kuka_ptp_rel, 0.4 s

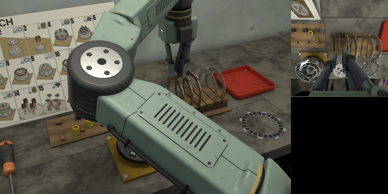R joints -34 109 78 90 70 101 -52, 728 -133 142, 0 0 -100, -16 -99 0, 14. Torso joints 564. Base. Camera 167 286 538, 71 -41 -57, -51 -86 -3

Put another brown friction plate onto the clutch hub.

PTP_REL {A1 -0.35, A2 -1.04, A3 0.82, A4 1.40, A5 0.89, A6 -1.15, A7 -0.01}
GRIP(13.2)
